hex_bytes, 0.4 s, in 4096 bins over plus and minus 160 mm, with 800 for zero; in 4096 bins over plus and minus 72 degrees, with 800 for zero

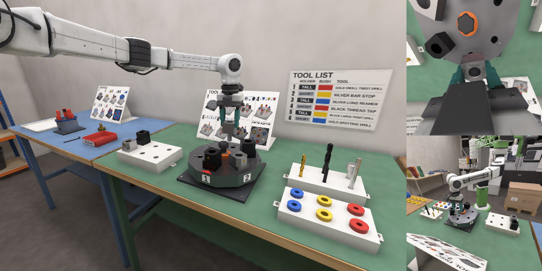R 99 233 732, 0 100 -1, -91 0 41, 48. Base. Camera 415, -1 36 93, 100 4 0

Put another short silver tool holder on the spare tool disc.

7CD7769217FA7FA89698F800800800
